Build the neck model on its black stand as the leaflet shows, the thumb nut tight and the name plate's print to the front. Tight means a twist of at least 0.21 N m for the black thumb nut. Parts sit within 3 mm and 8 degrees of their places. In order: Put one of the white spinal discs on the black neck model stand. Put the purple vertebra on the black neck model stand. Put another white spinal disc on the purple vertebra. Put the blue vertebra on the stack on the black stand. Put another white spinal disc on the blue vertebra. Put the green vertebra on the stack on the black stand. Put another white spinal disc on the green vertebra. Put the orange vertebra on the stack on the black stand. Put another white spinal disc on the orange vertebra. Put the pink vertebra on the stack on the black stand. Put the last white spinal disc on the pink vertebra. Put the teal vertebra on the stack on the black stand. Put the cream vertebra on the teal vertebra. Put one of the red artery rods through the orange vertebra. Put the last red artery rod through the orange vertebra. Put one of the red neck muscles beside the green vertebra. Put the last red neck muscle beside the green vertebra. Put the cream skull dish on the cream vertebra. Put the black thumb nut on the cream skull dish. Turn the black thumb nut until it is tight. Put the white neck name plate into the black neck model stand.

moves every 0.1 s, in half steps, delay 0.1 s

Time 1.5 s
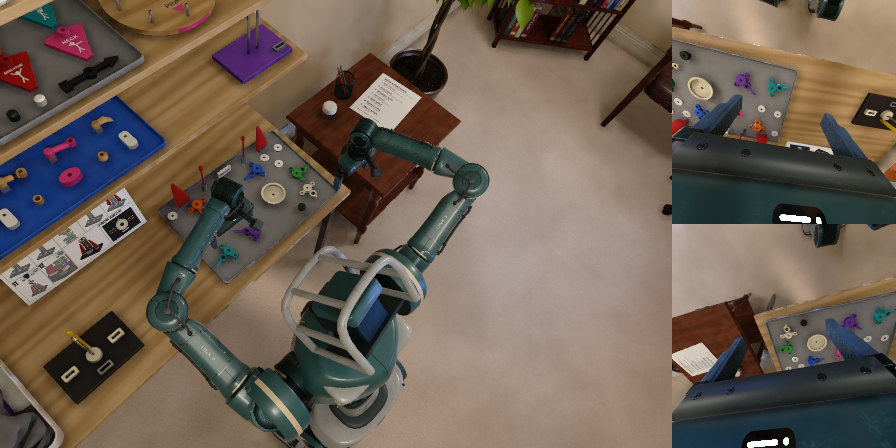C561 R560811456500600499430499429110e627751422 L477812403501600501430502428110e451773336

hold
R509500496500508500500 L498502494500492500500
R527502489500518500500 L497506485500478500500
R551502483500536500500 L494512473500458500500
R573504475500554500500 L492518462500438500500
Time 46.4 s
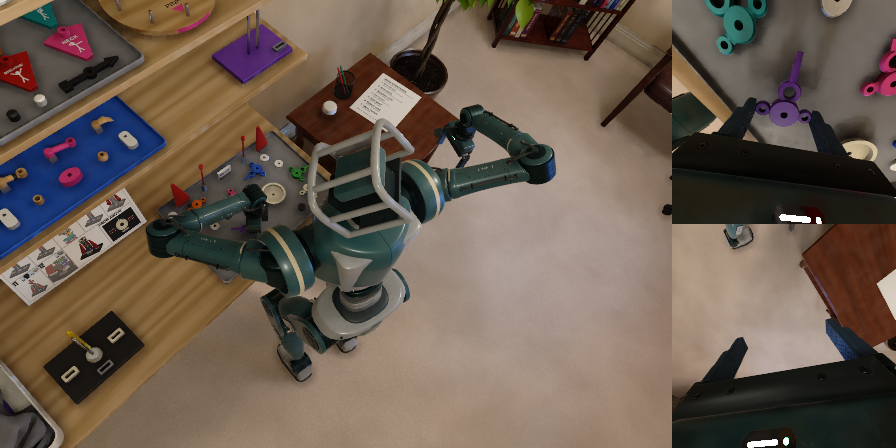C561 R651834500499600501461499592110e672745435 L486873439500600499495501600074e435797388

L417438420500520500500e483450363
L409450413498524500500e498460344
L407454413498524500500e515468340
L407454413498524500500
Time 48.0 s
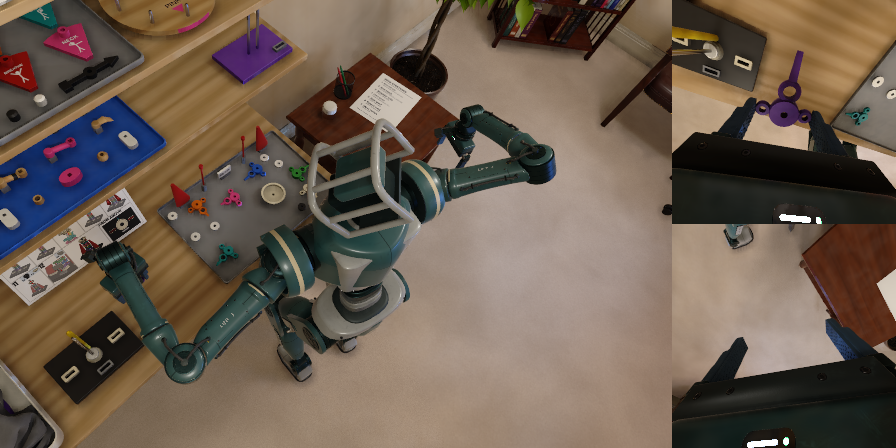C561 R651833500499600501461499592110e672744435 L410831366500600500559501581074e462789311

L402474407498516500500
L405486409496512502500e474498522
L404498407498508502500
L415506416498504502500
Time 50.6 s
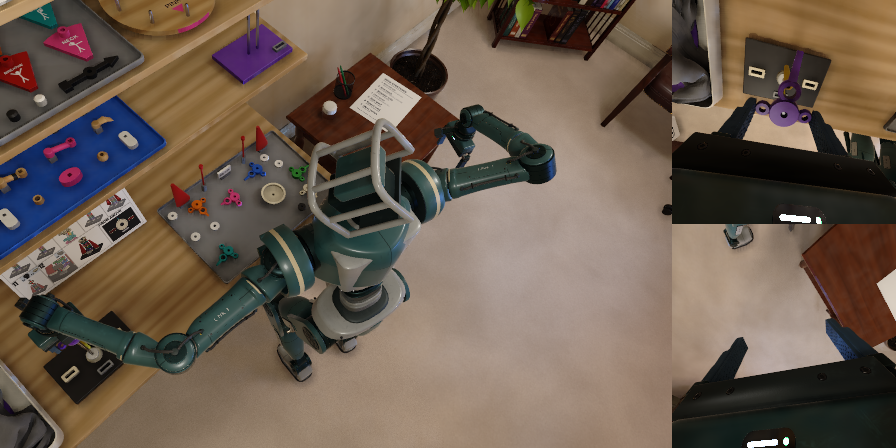C561 R651833500499600501461499592110e672744435 L384833335499600499567502574074e457787316

L502512498
L500510498
L500510500
L500508500
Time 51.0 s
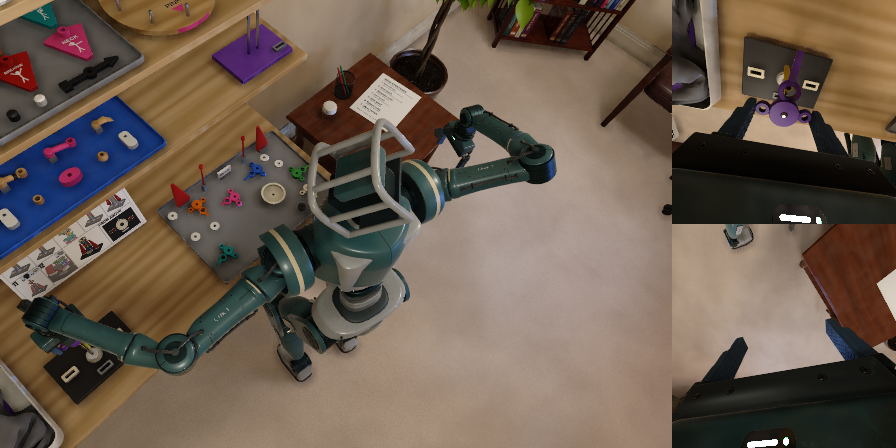C561 R651833500499600501461499592110e672744435 L384835335499600499567502574074e457787315

L500504500
hold
hold
L500514500502500502508
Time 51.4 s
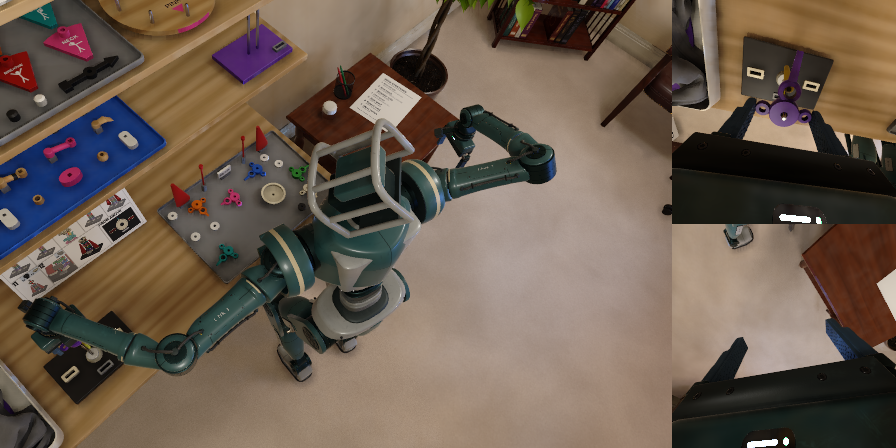C561 R651833500499600501461499592110e672744435 L384836335499600499567502574074e457787315

L500528500506500506500e509514491
L500532500513500515500
L498530502522500524500
L498530502526500530500
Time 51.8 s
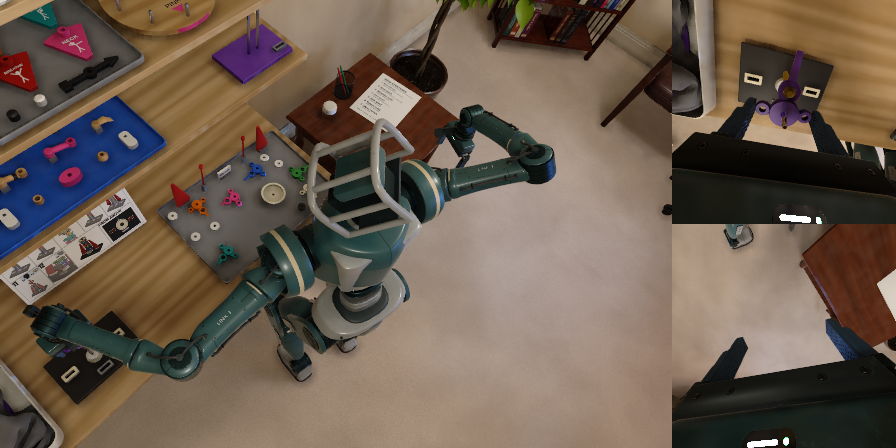C561 R651833500499600501461499592110e672745435 L384843335489599508567502574075e463790310

L498532502529500532500
L498534502529500532500
L498534502531500532500e562552475
L498542502531500532500e559566485
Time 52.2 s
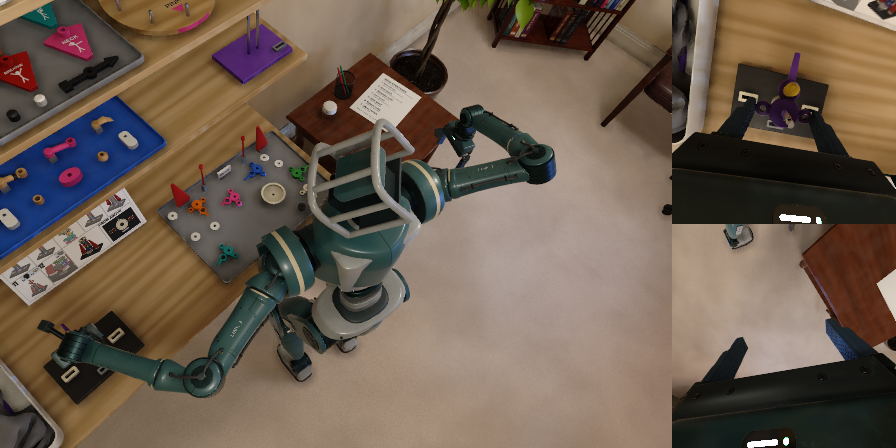C561 R651833500499600501461499592110e672745435 L384850335466590528566501575075e476799304

L498552500529500532500e558572493
L498556500527500532500e550578504
L498560502524500528500
L500566502515500517500
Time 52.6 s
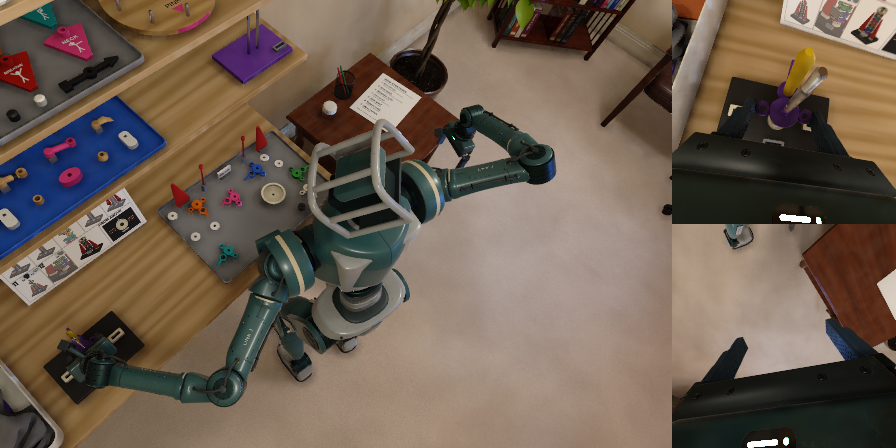C561 R651834500499600501461499592110e672745435 L384859336449574544566501575075e484811303

L500570502
L500558502
L500544500500500500500
L500524500
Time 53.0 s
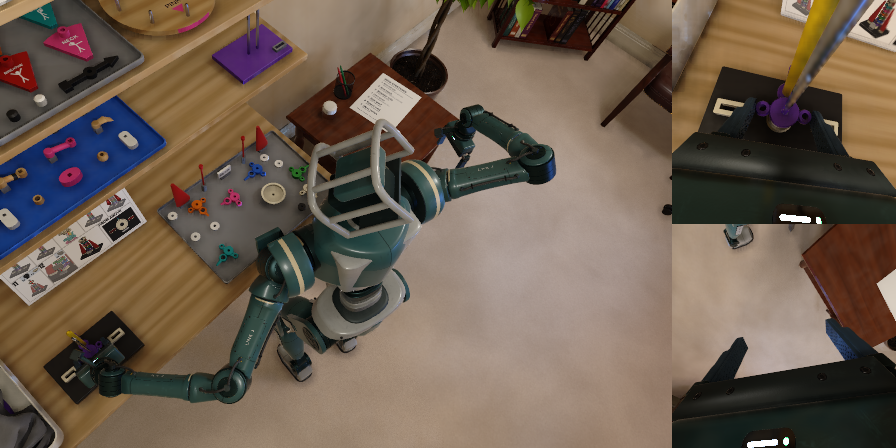C561 R651833500499600501461499592110e672745435 L384874336446570547566501575075e486821307

hold
hold
L500502500500500500514
L500502500500500500512
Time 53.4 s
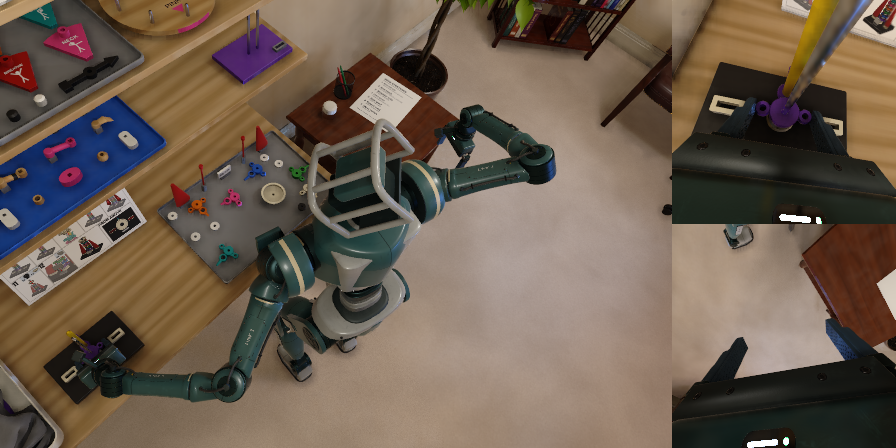C561 R651833500499600501461499592110e672745435 L384875336445569547566501575075e486822308

hold
hold
L504496498
L517486487e519500492
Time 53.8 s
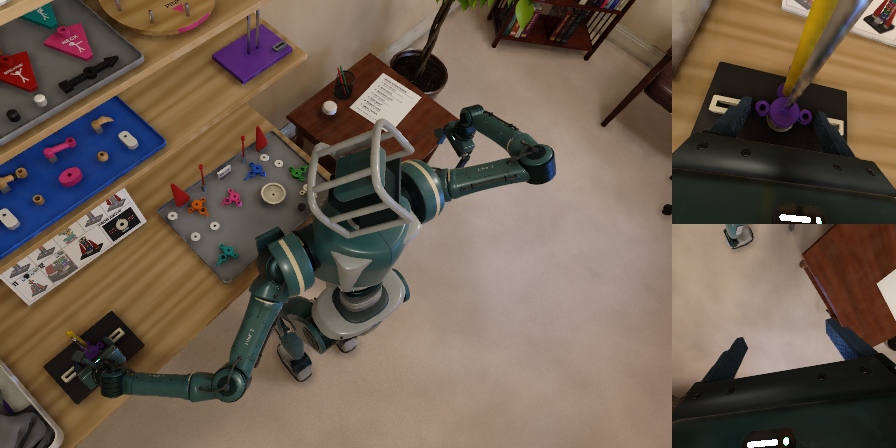C561 R651833500499600501461499592110e672745435 L384875336445569547566501575087e486822308

L534476479498500498500e537488483
L560468497494500494500e549446460
L583464530491500489503e550402446
L593468561487500485500e536388453
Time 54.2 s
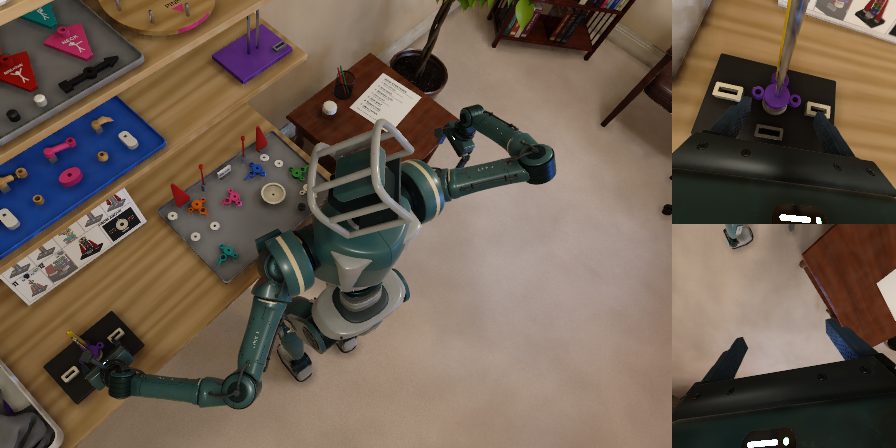C561 R651833500499600501461499592110e672745435 L393869335447572544566502575087e493817303

L591474583484500481497e512396471
L580478596480500477500e477398486
L571480605478500474500e438406503
L565484611476502470497
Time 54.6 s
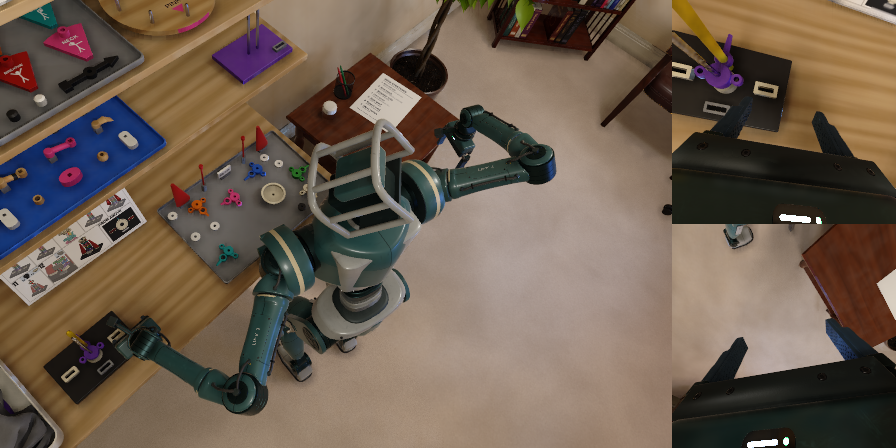C561 R651834500499600501461499592110e672745435 L414863355461586532566502575085e492789296

L561484614475500468500
L559484614476500470497
L559486614476500472500e382504560
L557492614478500476497e382512576
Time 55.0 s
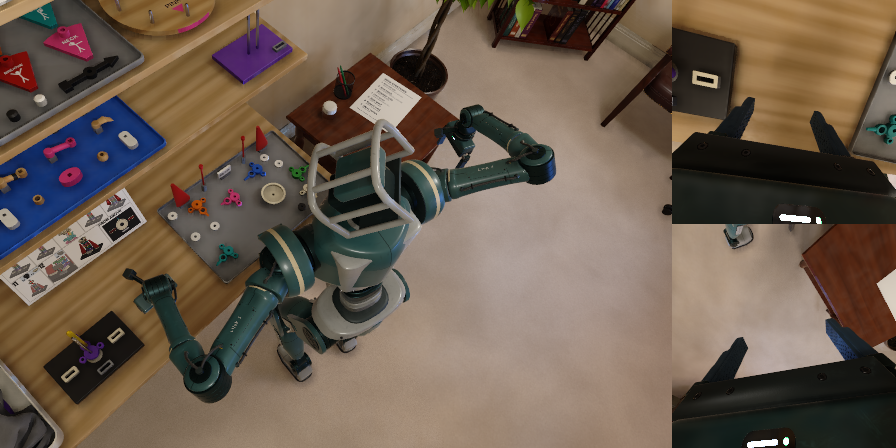C561 R651833500499600501461499592110e672745435 L427860380481597515567502574079e469785306

L555496616482498479500e383510594
L555502616484498481497e390508607
L553506616489500485500
L551514616491500489497
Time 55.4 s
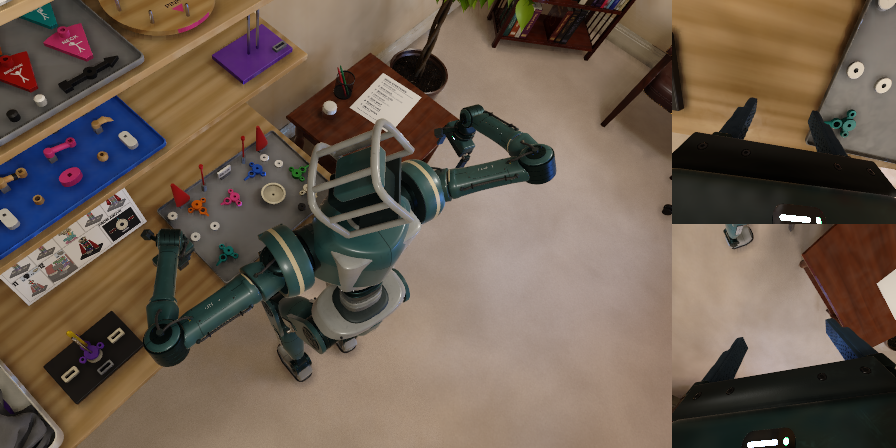C561 R651834500499600501461499592110e672745435 L437860401493600504566502575073e451786322

L553520616493500492500
L551526616498500496497
L551530616500500498500
L549536612500500498497e477514636
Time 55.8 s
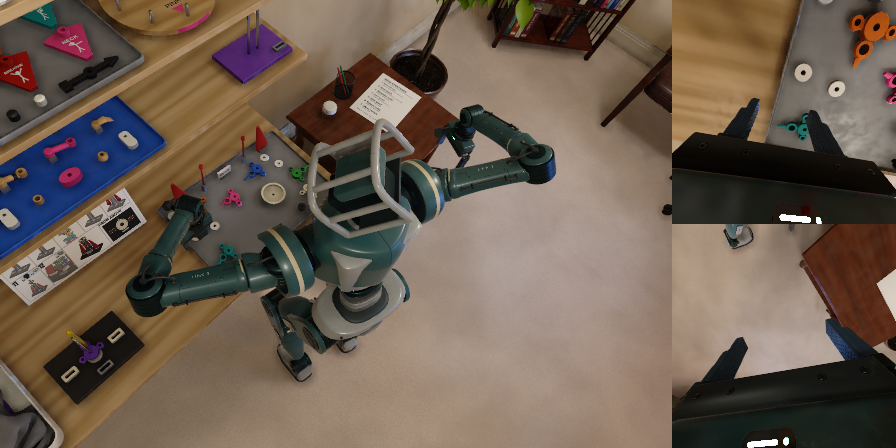C561 R651833500499600501461499592110e672745435 L450866429498600499566502575067e434789357

L546540605
L532542576500500498497
L519542543
L507528517502500500497
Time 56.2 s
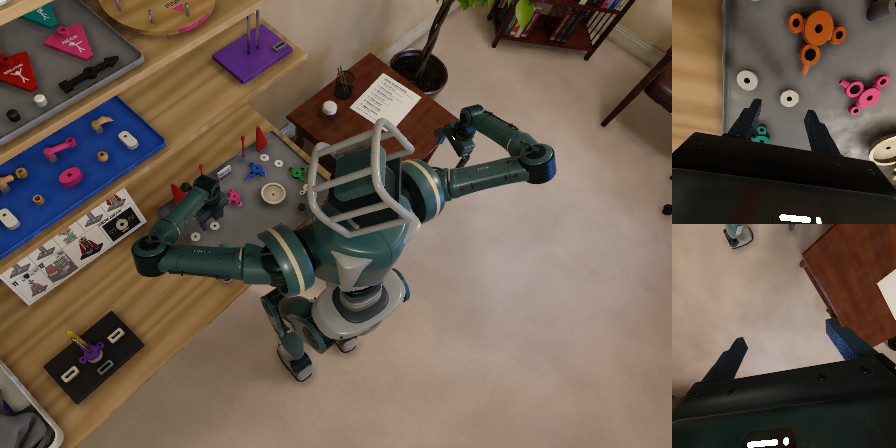C561 R651834500499600501461499592110e672744435 L457875446500600498566502575061e433793378

hold
L500500498502500500497
hold
L500500500500502500497
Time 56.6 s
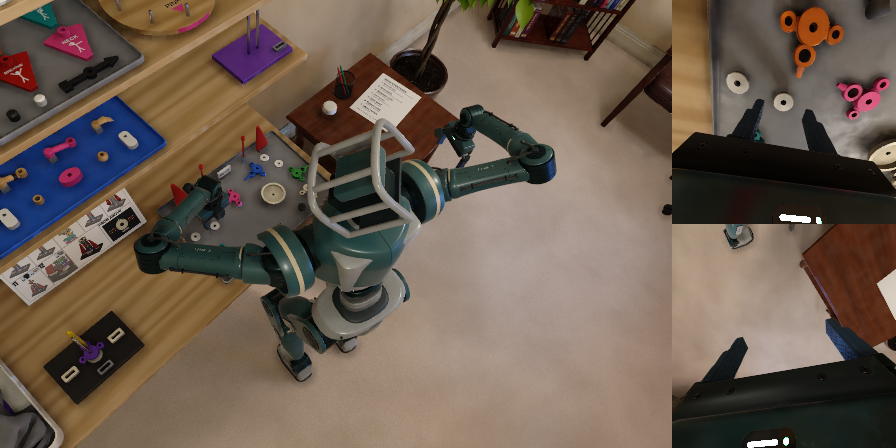C561 R651833500499600501461499592110e672744435 L457876446499600499566501575055e433794379

hold
L500500500500500500497
hold
L500500500500500500497
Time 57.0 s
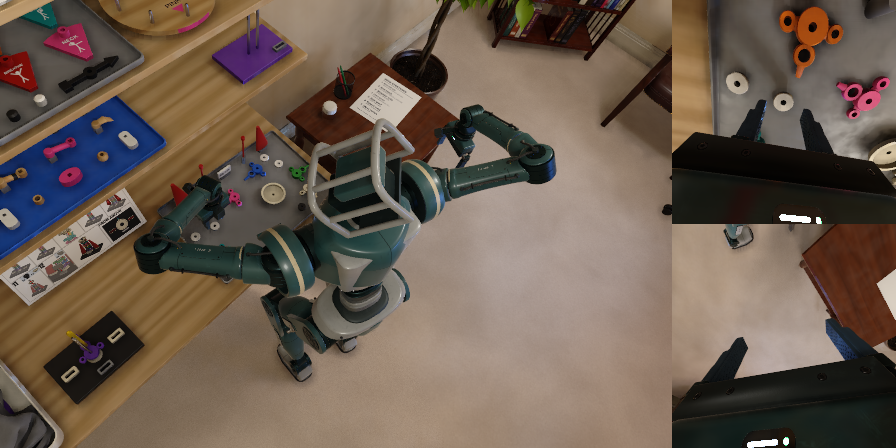C561 R651833500499600501461499592110e672745435 L457876446499600499567501575049e433794379

hold
L500506500500500500497
L498522500
L498536500
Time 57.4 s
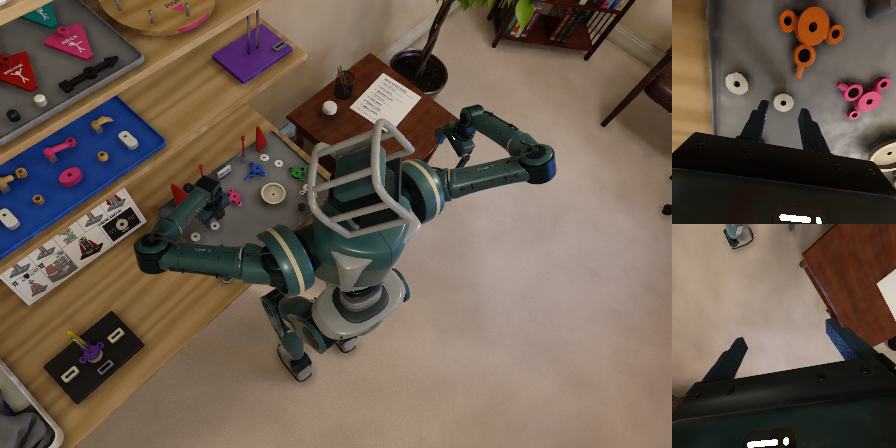C561 R651833500499600501461499592110e672745435 L457878446499600499567501575043e433795379

L498540500
L500532500
L500518500
hold
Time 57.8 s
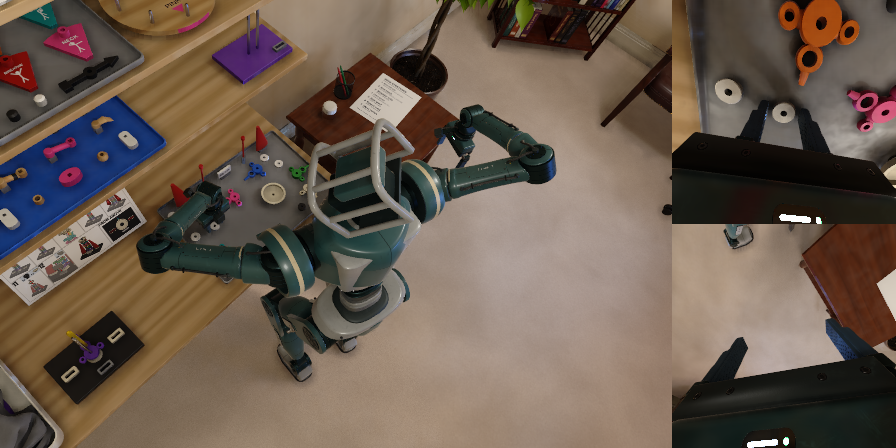C561 R651833500499600501461499592110e672745435 L457885446499600499567501575043e434798381

hold
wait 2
L500498500500500500460
L500500500500500500460
L500500500500500500462
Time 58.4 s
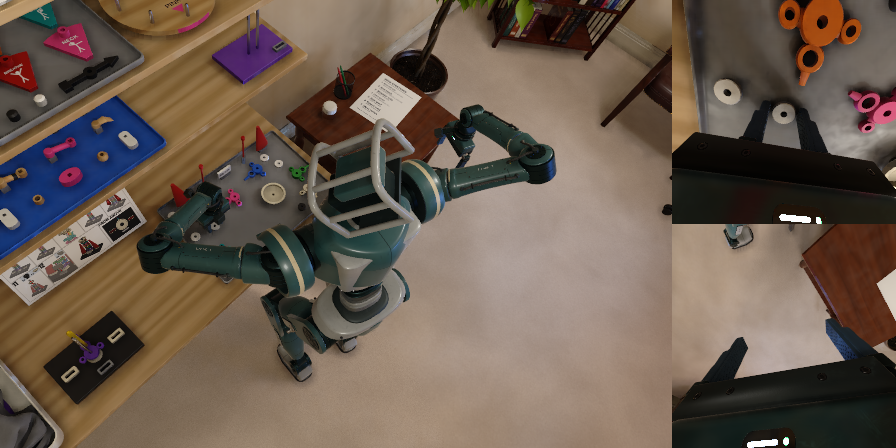C561 R651833500499600501461499592110e672745435 L457885446499600499567501575031e434798380

hold
L500494500
L498472498
L491446491
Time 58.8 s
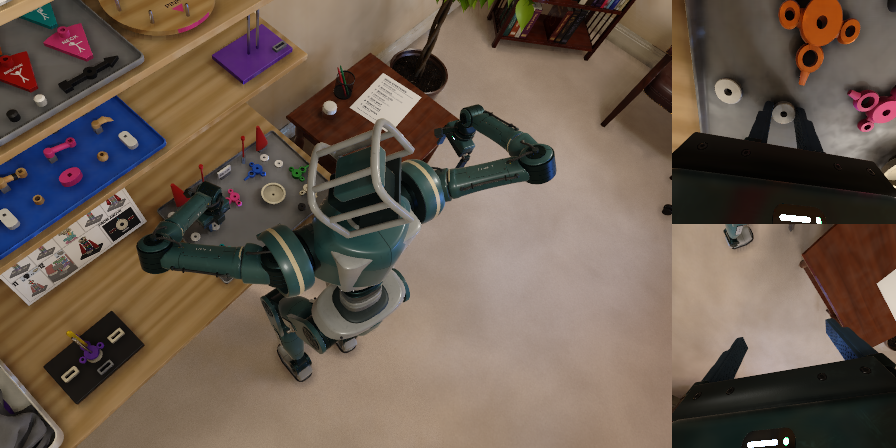C561 R651833500499600501461499592110e672745435 L457882446499600499567501575030e434797380

L477426466
L463418439
L449428416
L440442402
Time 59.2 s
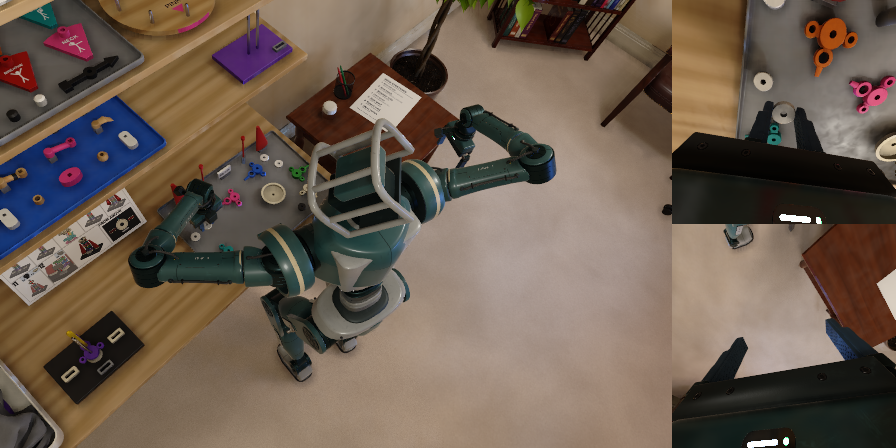C561 R651833500499600501461499592110e672745435 L450866435499600499567501575030e433790363

L436448399
L434448397
L436448397
L438448399
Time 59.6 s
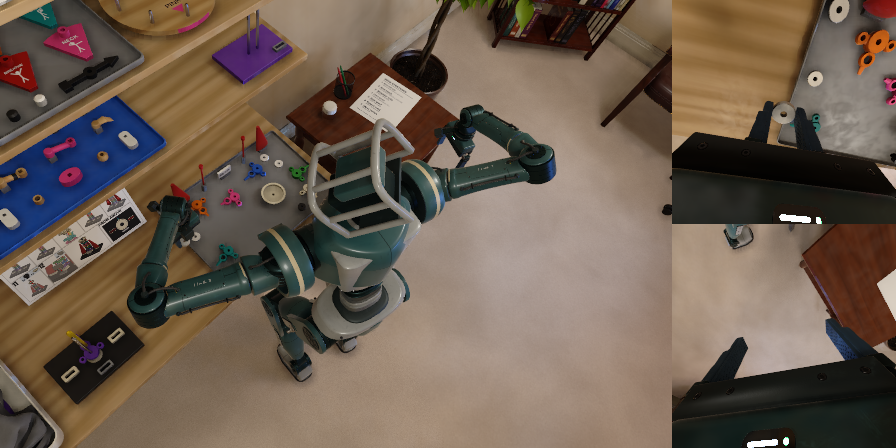C561 R651833500499600501461499592110e672745435 L436855413500600499567501575030e441786337

L436448399
Re500502500 L436448399e552508426
L436448399
L436448401
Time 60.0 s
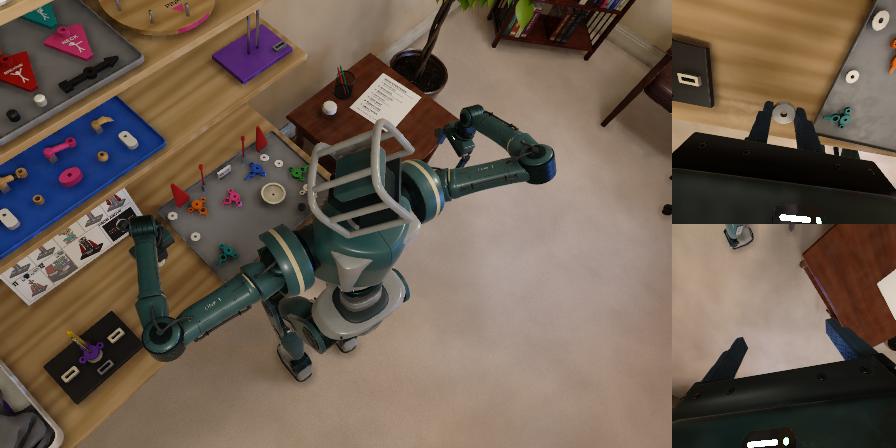C561 R651834500499600501461499592110e672745435 L422843391499600499567501575030e452787320

L436448399
L434448397e532506469
L434454397e522510480
L434460397e515504487
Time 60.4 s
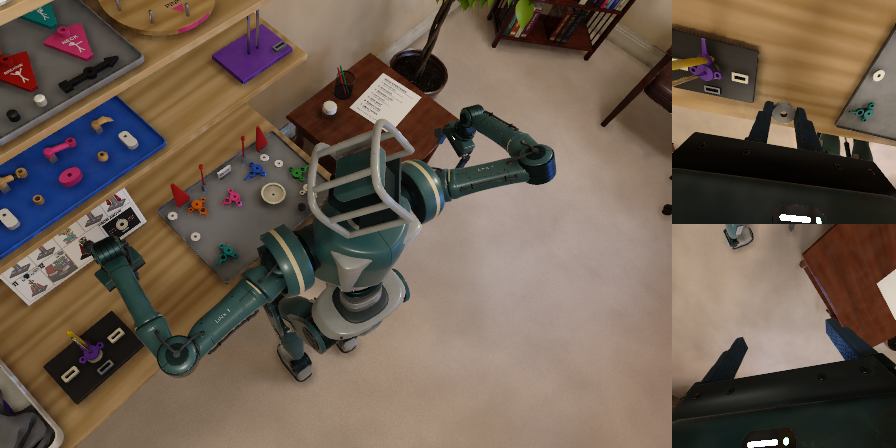C561 R651834500499600501461499592110e672745435 L410834372500600499567501575030e458788314

L430470397e506500496
L426480398e498500502
L424492400
L428500407
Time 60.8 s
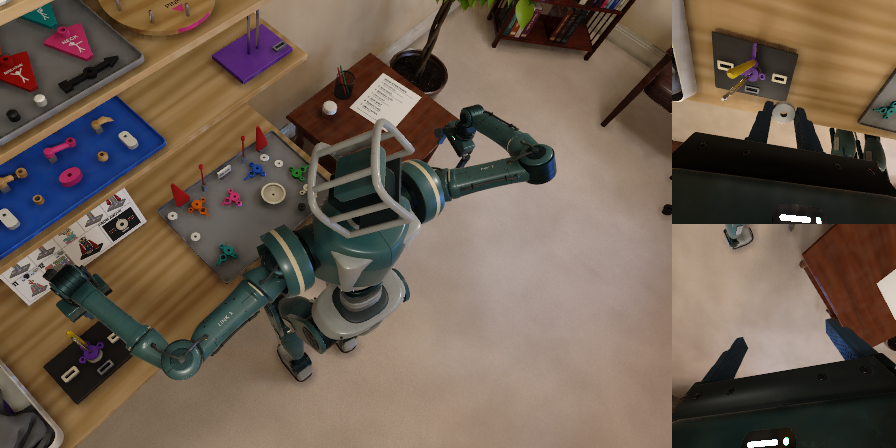C561 R651834500499600501461499592110e672745435 L393828347500600500567500575030e459788314

L444506428
L460508453
L478506478
hold
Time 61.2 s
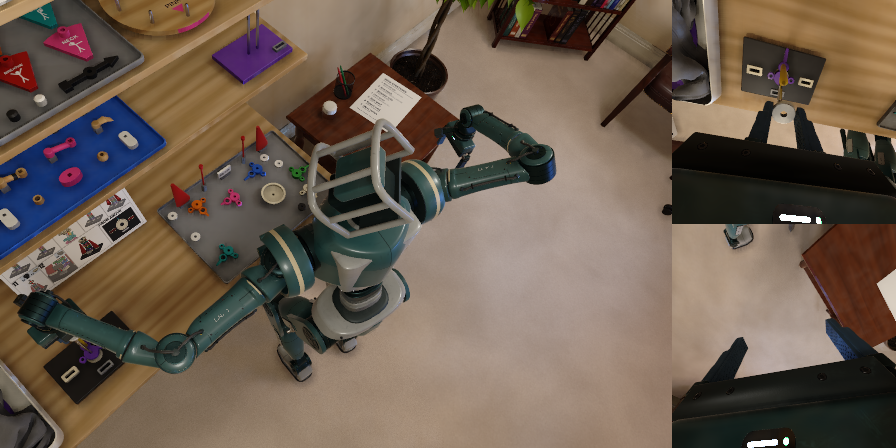C561 R651833500499600501461499592110e672745435 L385829336500600499567501575030e456787316

hold
hold
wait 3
L500502500
L500504498
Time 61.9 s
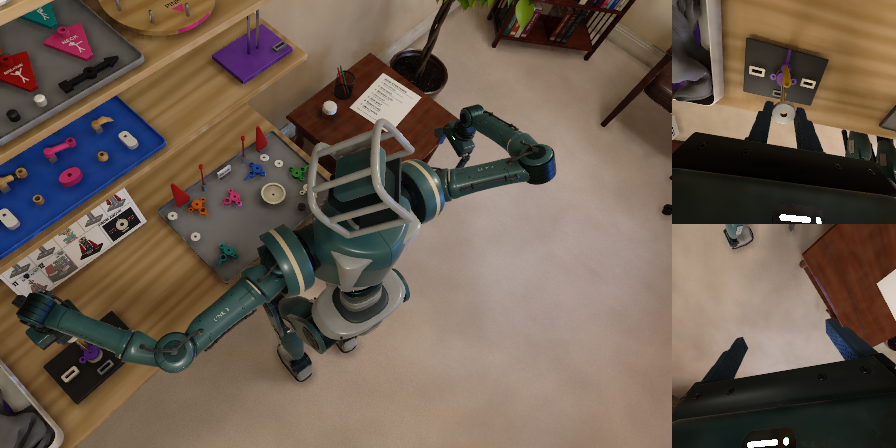C561 R651833500499600501461499592110e672745435 L384829336499600499567501575030e456787316

L500506498
L500506498
L500508498
L500510500
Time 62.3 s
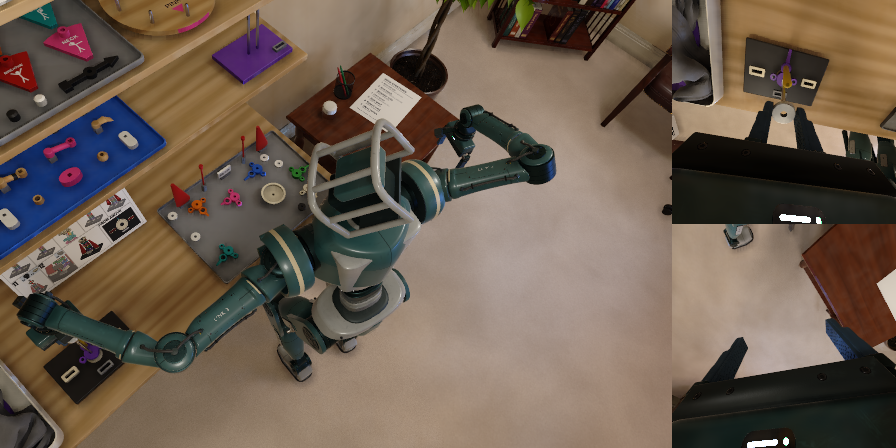C561 R651833500499600501461499592110e672745435 L384830336499600499567501575030e456787316

L500512500
L500512500
L500512500
L500510500
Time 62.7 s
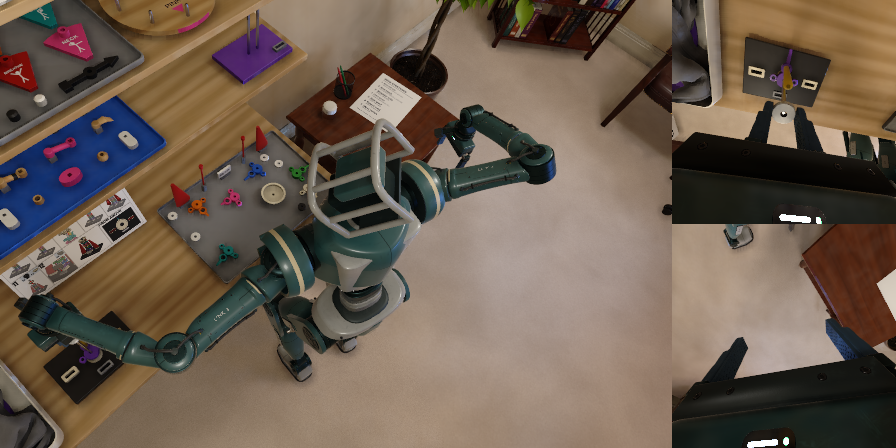C561 R651833500499600501461499592110e672745435 L384832335499600499567501575030e456787316

L500510500
L500512500
L500512500
L500512500
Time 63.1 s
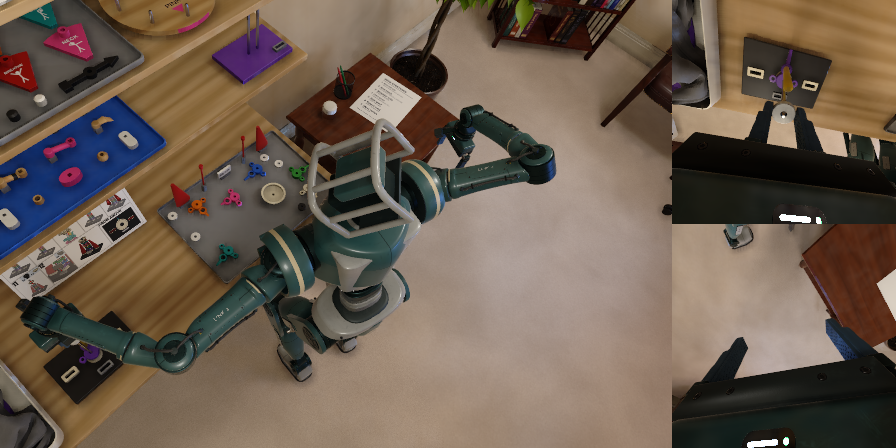C561 R651833500499600501461499592110e672745435 L384835336499600499567501575030e456787316

L502510500
Le500508500
hold
hold
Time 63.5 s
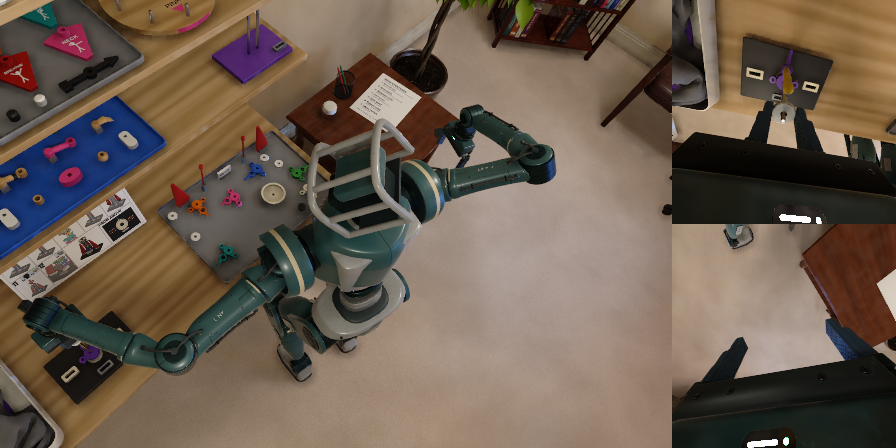C561 R651833500499600501461499592110e672745435 L384837336499600499567502575030e457787316

hold
L500512500502500502508
L500522500504500506500
L500524500511500511500
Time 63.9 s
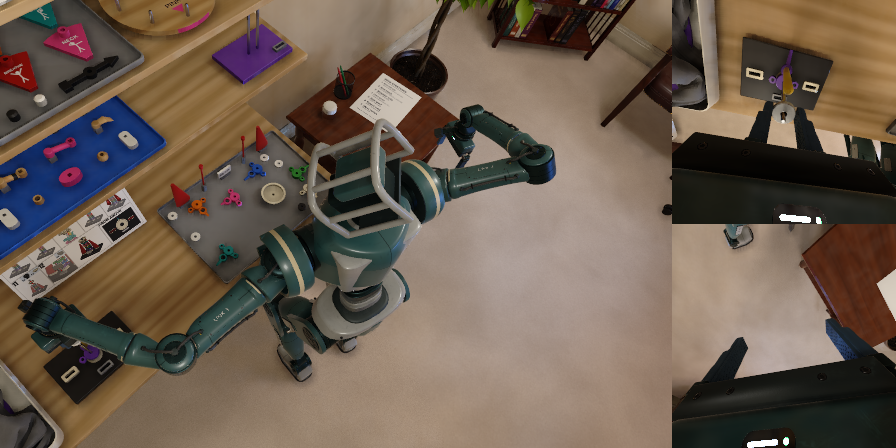C561 R651833500499600501461499592110e672745435 L384838336498600500567501575031e458788315

L500522500516500519500
L500524500522500524500
L500528502526500528500
L500532500528500530500e563542465
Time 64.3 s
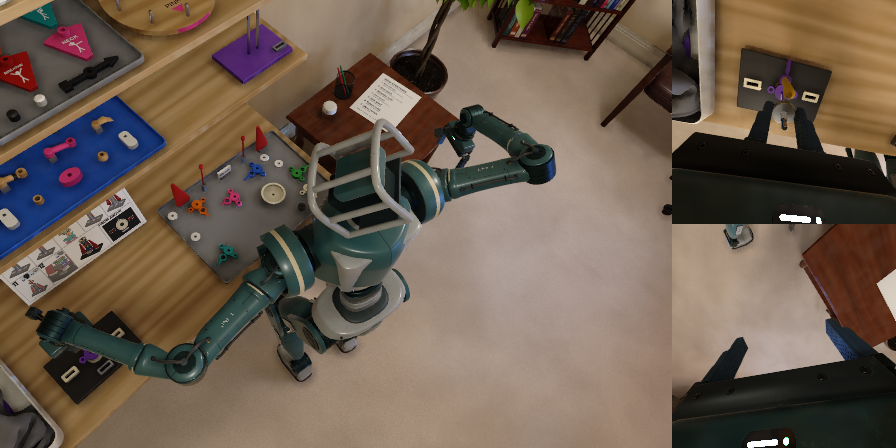C561 R651833500499600501461499592110e672745435 L384843336483598513566502575031e467792307

L500534500529500532500e562552471
L500540500529500532500e561558479
L500544500526500530500
L500550500526500530500
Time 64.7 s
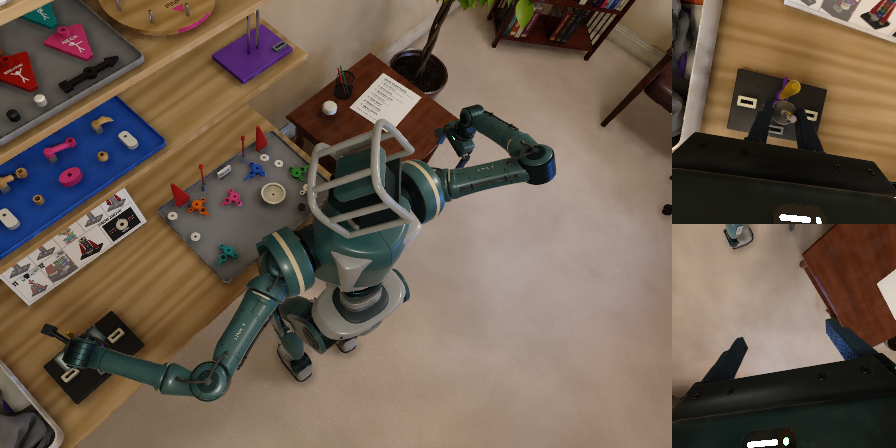C561 R651833500499600501461499592110e672745435 L384851336461586533566501575031e480804303

L500556500526500528500
L500562500518500521500
L502566500511500513500e520558519
L502556500e507542517
